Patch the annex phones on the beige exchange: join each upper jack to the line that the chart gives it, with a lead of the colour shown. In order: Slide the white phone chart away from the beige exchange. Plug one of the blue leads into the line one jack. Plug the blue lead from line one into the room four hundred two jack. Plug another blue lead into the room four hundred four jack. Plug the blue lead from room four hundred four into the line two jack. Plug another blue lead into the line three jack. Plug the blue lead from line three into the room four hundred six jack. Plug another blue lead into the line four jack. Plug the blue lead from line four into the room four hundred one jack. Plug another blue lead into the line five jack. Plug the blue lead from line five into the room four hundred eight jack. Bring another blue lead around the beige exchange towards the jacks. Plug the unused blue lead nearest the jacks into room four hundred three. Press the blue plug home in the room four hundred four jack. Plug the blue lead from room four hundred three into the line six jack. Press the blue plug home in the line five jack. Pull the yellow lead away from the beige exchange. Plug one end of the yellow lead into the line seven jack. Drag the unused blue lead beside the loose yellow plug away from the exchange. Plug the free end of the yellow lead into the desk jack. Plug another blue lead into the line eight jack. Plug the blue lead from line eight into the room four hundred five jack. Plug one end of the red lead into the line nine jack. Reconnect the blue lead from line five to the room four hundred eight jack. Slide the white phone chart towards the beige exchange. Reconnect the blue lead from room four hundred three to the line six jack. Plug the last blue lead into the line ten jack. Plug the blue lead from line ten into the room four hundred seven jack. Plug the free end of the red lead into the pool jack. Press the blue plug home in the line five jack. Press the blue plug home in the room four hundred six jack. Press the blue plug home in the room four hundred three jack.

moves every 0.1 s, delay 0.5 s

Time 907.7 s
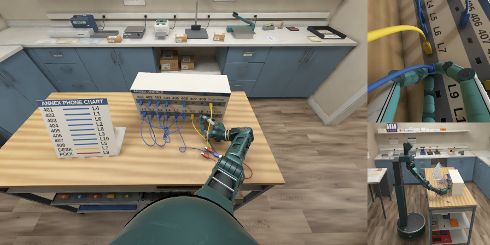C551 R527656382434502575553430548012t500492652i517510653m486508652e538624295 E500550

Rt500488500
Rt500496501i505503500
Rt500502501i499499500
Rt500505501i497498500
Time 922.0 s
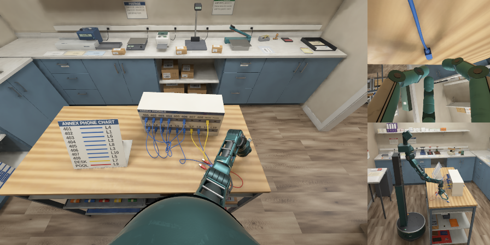C551 R592692364546568557478447582023t500491652i530518653m486508652e529633289 E500550

R499506501
R498503502
R497499503
R498498503
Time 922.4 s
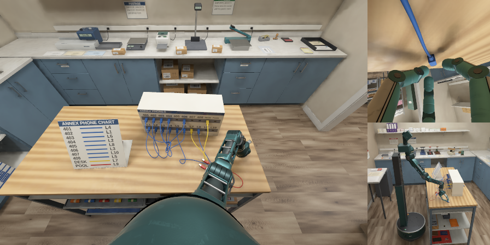C551 R594697364549568554483447583023t500491652i530518653m486508652e531630292 E500550

R498498502
R498498502
R498498502
R498498503
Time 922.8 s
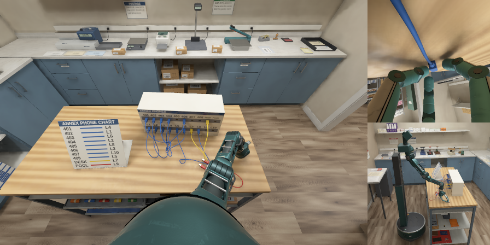C551 R593699365549568554483447583023t500491652i530518653m486508652e532628294 E500550

R497498503
R497500503
R497500502
R498500502
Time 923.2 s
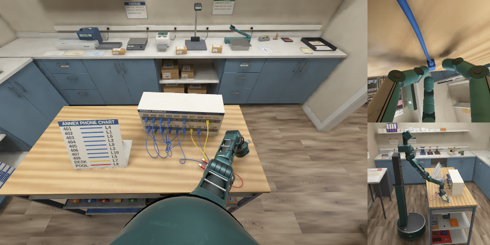C551 R592698366549568554483447583023t500491652i530518653m486508652e531628294 E500550

hold
hold
R500500500
hold
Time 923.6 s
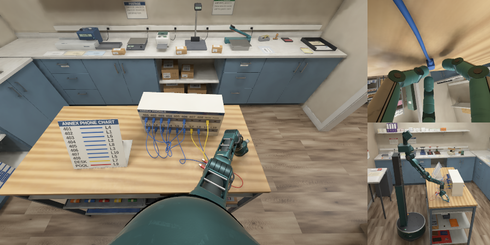C551 R592698367549568554483447583023t500491652i530518653m486508652e531628295 E500550

Ri495497500
hold
hold
hold
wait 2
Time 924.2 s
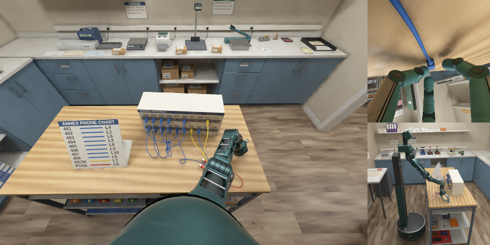C551 R591698367549568554483447583023t500491652i530517653m486508652e531627296 E500550

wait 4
R501496500500502500500
R501493500500504500500
R503493497500506500500
R504496493500507500500
R505498493500506500500
R504500494500505500500
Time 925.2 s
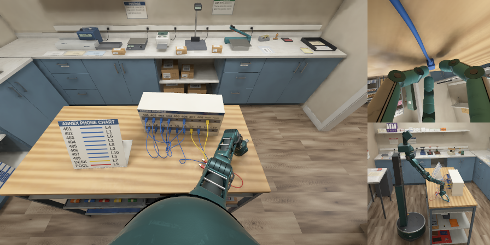C551 R591698367549568554483447583020t500491652i525515653m486508652e531627296 E500550

R503502496
R501503498
R500503500
hold
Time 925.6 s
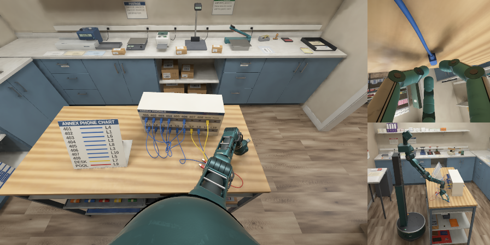C551 R592696366553568550489447584020t500491652i525515653m486508652e531627296 E500550

R499502501
R498501501
R498501502i502501500
R498501503i503502501
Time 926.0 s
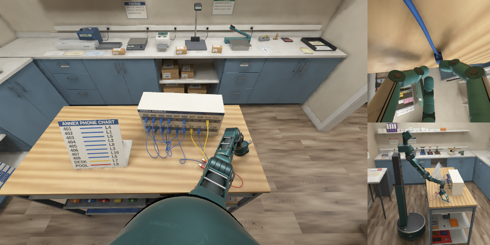C551 R594696364555568548493447584020t500491652i525515653m486508652e531627296 E500550

R497501503i505503501
R497501503i506504502
R497502502i507504503
R498502502i504502502
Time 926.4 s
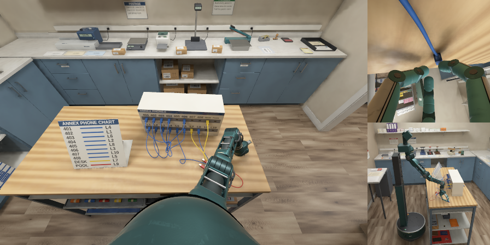C551 R593696365555568548493446584019t500491652i524514652m486508652e531626297 E500550

R498501503i499499501
R498501503i496497499
R498501503i495497498
R498501503
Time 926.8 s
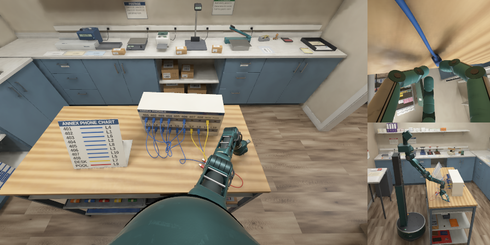C551 R592696366555568548493446584021t500491652i527516652m486508652e531625298 E500550

R498500503
R499500501
hold
hold
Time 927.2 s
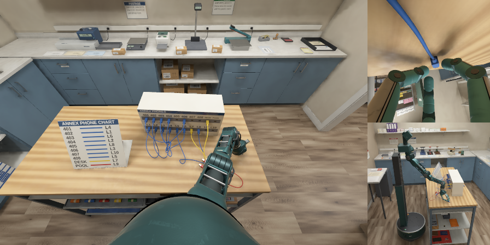C551 R591697367555568548493447584022t500491652i529517654m486508652e531624299 E500550

R501497499500501500500
R503495499500502500500
R504494498
R505496495
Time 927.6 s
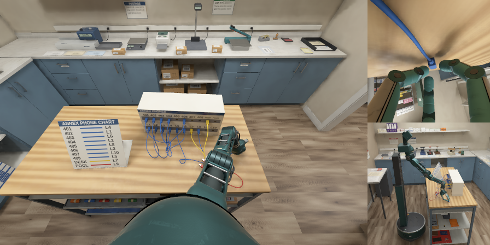C551 R591698368555568548493447584020t500491652i526515653m486508652e531622300 E500550

R504499494
R504501495
R503502497
R501503499
R500503500
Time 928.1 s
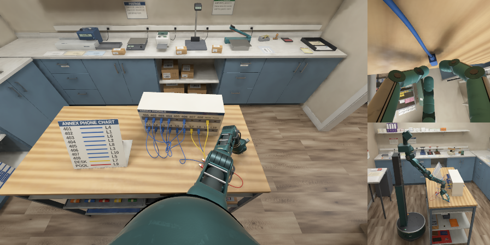C551 R592696367556568547494447584020t500491652i526515653m486508652e531623300 E500550

R500504500
hold
Ri502501501
Ri503502502
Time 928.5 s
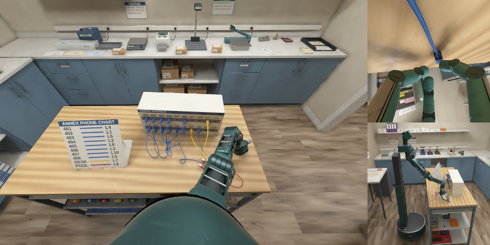C551 R593696365556568547494447584020t500491652i526515653m486508652e531625298 E500550

Ri504502503
Ri505503503
Ri506504503
R499504500i507504502
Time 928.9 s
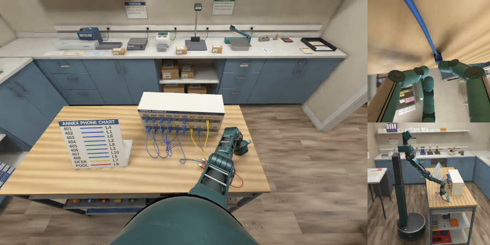C551 R594697366556568548494446584019t500491652i524514652m486508652e532624299 E500550

R498504501i507504502
Ri508504501
R498504502
R497504502i510506502
R496503502
R496504501i511506503
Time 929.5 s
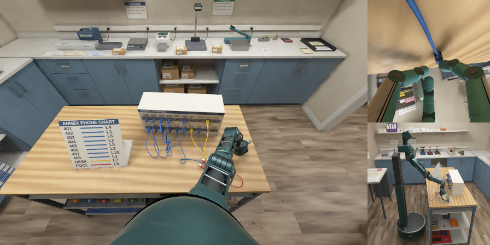C551 R594696366556568548494446584019t500491652i525514653m486508652e532624299 E500550

R497505501i506504502
Ri496498500
R498499502i492495498
R498499501
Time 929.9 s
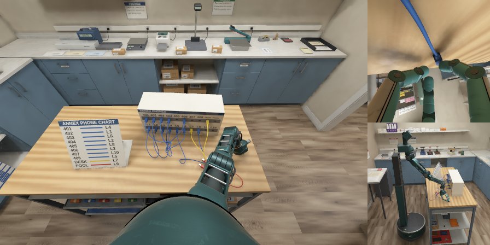C551 R593696367556568548494446584020t500491652i526515652m486508652e532623300 E500550

Ri495497498
hold
hold
hold
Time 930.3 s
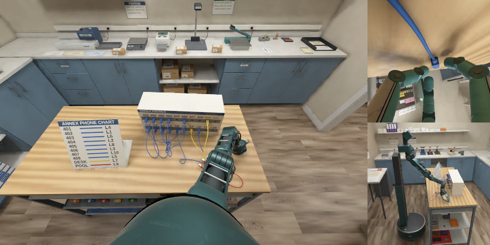C551 R592698367556568547494447584025t500491652i532519654m486508652e531622300 E500550

Re499506498
Re497515495
R499500500e496522493
Re497521494
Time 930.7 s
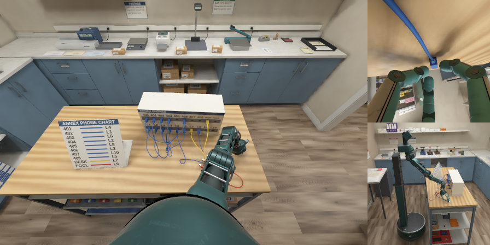C551 R592697367556568547494447584020t500491652i526515652m486508652e532622301 E500550

R500501500e498516496
hold
R500500500
hold
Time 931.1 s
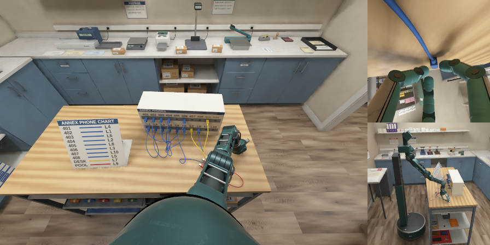C551 R592696367556568547494447584020t500491652i526515652m486508652e531622300 E500550

hold
hold
R500502500500501500500
R501503499
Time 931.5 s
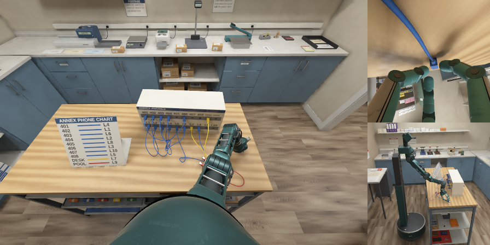C551 R592692367556568547494447584020t500491652i526515652m486508652e530625298 E500550

R501503499
R502503499
R502501499
R502499499
R502499498
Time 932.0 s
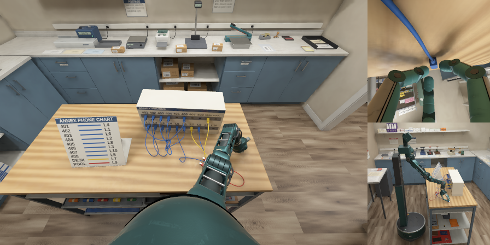C551 R591693367556568547495447584020t500491652i526515652m486508652e530625298 E500550

R502500498
R502500498
R501500497
R501500497i499500500
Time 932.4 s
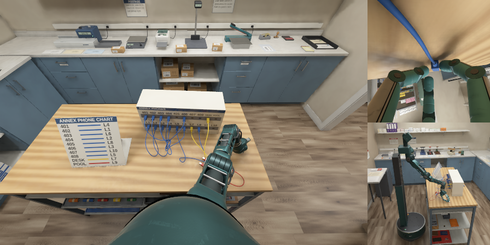C551 R592694367557568547495447584020t500491652i526515652m486508652e531624299 E500550

R502501497
R502501497i499500501
R502502497
Ri499500501
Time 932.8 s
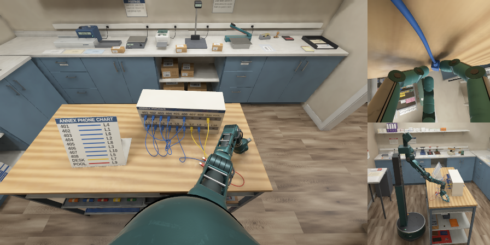C551 R593693366556568547495447584020t500491652i526515652m486508652e531625298 E500550

hold
Ri500500499
hold
hold
